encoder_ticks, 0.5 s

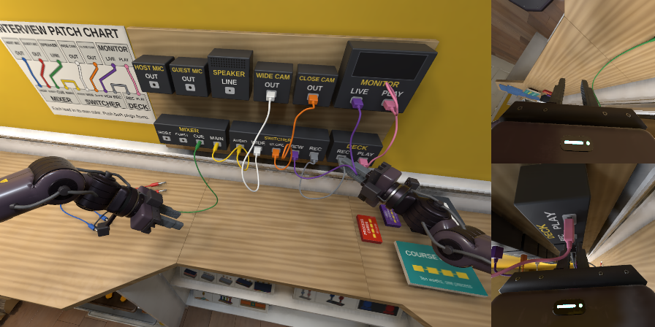R joints 36 87 -75 108 33 17 -14, 553 -305 236, 83 56 -1, -1 0 -100, 11. L joints 86 71 -100 113 -47 16 -111, 455 173 138, 12 -60 -79, 92 37 -14, 31. Torso joints 741. Base. Head -2 44. Camera 136 -4 656, 72 -3 -70, -4 -100 0
2455,3042,1192,3277,2423,2246,1887,11,3028,2860,909,3335,1512,2234,782,31,741,0,0,2048,2021,2548

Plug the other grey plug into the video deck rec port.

2460,3032,1197,3264,2413,2248,1890,0,3028,2857,909,3332,1512,2235,782,31,741,0,0,2048,2021,2549
